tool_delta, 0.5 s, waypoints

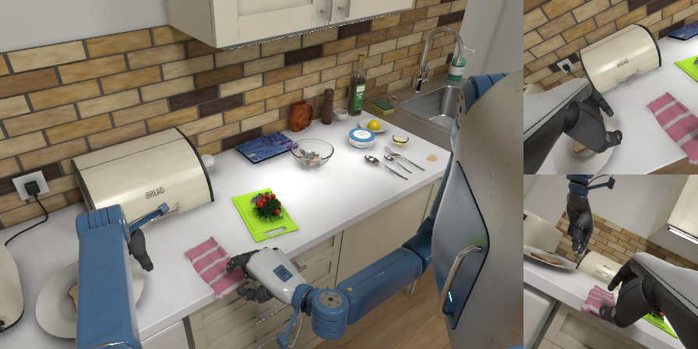R -77 805 663, -60 68 42, -43 -72 55, 23, tips 21 35 176, 22 98 178, 8 62 105, -14 57 94, -30 56 84. L -313 726 673, 19 97 13, 58 0 -82, 23, tips 22 -35 177, 22 -98 178, 9 -62 105, -14 -57 94, -30 -56 85. Camera 1765, -1 58 82, 100 2 0

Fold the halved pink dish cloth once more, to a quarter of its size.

R493463536483498499499t500500500i500500500m500500500r500500500l501500500 L500500500500500500501t500500500i500500500m500500500l500501499
